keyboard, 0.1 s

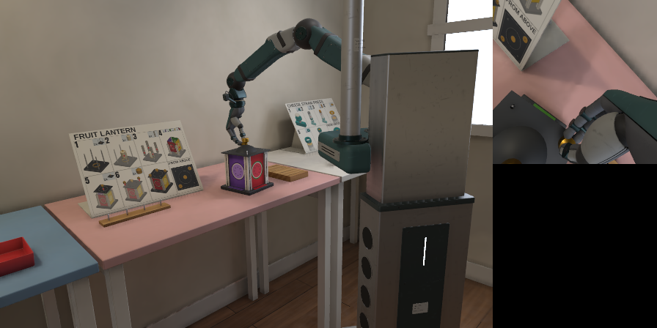R -30 262 1461, 41 80 -44, -55 60 58, 10, tips 16 36 124, 21 58 125, 4 64 126. Base. Camera 437, -1 24 97, 100 4 0

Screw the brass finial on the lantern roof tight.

> d1 w1 e12 x10
